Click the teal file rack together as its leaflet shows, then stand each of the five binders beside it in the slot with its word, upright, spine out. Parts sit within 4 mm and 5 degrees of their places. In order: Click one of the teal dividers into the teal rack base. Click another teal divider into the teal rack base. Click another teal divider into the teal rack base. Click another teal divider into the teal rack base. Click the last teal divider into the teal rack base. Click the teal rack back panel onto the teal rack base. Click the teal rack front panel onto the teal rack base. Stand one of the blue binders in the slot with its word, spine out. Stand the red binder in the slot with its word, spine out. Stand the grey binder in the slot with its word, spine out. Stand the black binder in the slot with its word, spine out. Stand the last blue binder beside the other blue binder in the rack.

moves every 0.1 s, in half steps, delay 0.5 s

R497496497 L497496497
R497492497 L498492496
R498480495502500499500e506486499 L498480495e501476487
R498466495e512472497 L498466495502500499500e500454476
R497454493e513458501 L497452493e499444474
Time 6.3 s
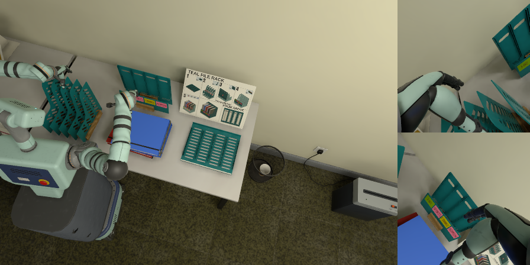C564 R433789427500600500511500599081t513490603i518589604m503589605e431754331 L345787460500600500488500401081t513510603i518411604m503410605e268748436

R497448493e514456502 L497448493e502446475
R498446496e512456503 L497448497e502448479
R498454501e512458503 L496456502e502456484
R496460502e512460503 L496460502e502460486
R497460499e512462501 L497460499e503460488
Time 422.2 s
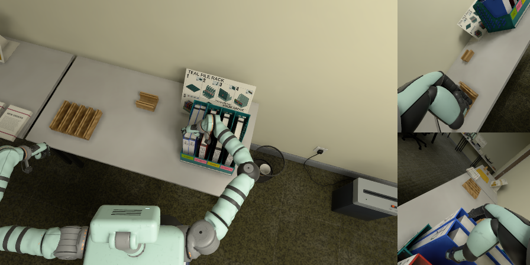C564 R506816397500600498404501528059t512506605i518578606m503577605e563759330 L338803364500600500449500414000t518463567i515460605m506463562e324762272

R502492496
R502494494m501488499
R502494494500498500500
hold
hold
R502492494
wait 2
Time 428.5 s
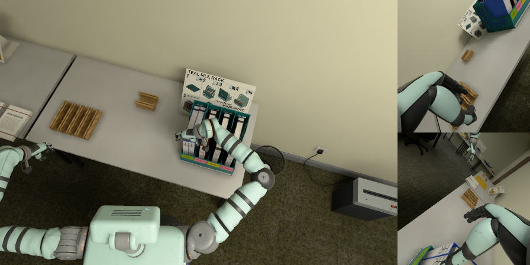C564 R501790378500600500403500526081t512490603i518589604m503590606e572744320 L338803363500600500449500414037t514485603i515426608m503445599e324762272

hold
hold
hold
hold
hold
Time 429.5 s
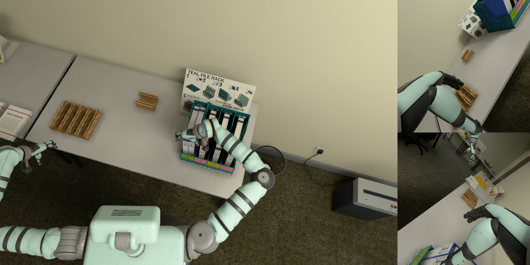C564 R501790378500600500403500526081t512490603i518589604m503590606e572744320 L338803363500600500449500414081t513511603i518411604m503410605e324762272

hold
hold
hold
hold
hold
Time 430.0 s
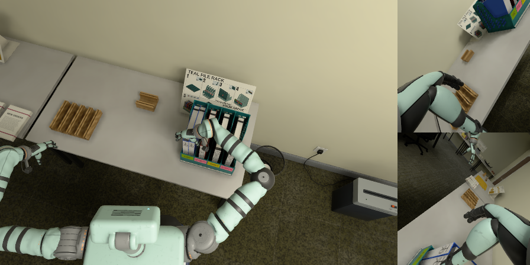C564 R501790378500600500403500526081t512490603i518589604m503590606e572744320 L338803363500600500449500414081t513511603i518411604m503410605e324762272

done
